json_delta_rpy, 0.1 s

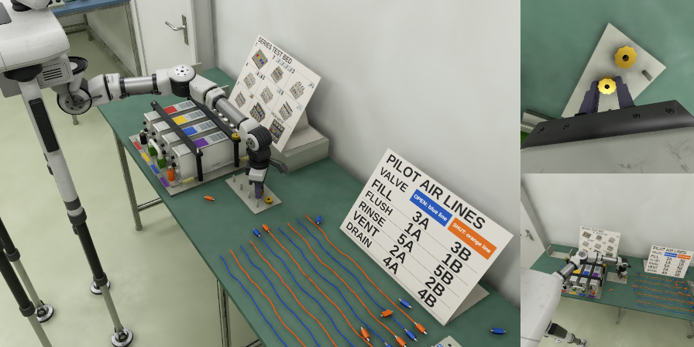R 682 -456 19, 1 0 -100, -69 -72 0, 29. Base. Camera 53 -1466 1082, 41 65 -64, 85 -53 1

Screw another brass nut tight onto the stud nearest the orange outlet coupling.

{"arm": {"position": {"x": 0.0, "y": -0.1, "z": 6.9}, "grip": 0.00}}
